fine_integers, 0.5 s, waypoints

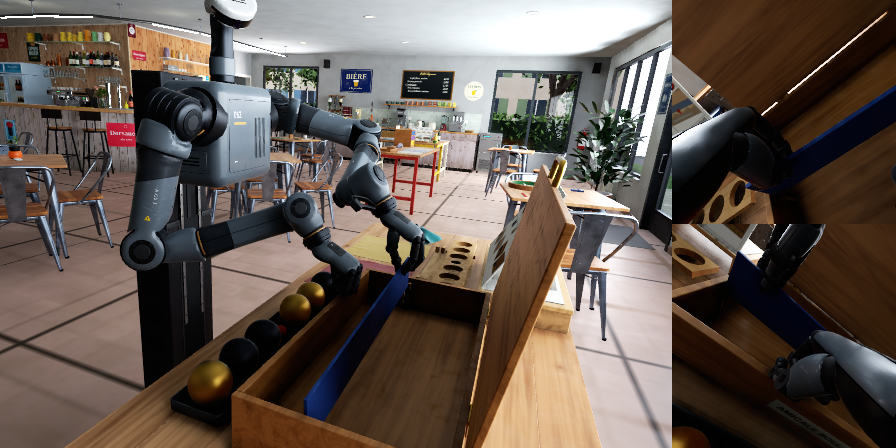R 444 -155 88, 2 2 -100, 99 -12 1, 0, tips 37 64 103, 25 43 64, 6 40 65, -13 37 60. L 559 -66 146, 1 0 -100, -99 12 -1, 0, tips 13 -37 123, 24 -53 124, 6 -53 123, -13 -53 121. Base. Camera 659 -1013 495, -26 93 -26, 96 29 6
44355,-15493,8765,-23451,-20788,-424,0,3747,6370,10254,2486,4324,6375,560,4039,6455,-1301,3750,5965,55948,-6580,14594,-20830,23389,-65,0,1285,-3692,12315,2401,-5276,12377,560,-5338,12312,-1315,-5345,12080,0,0,0

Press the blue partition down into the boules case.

44157,-15642,7475,-23513,-20768,-24,0,3610,6551,10225,2493,4207,6409,560,3991,6449,-1279,3754,5955,57795,-6645,14345,-20865,23470,27,20,2186,-7369,10428,2228,-3314,11321,560,-4381,11822,-1283,-4666,11858,16,0,3
